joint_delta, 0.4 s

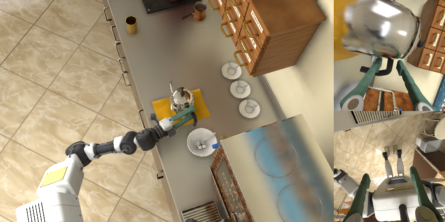R joints 170 -3 -117 62 64 115 -58, 474 35 282, -36 1 -93, 0 -100 -1, 124. L joints 57 49 -5 108 1 -41 -37, 787 564 116, 97 25 0, -2 10 99, 46. Torso joints 251. Camera 473 -31 1591, 13 39 -91, 95 -31 0

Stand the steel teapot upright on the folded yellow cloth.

L393539567624505444536500
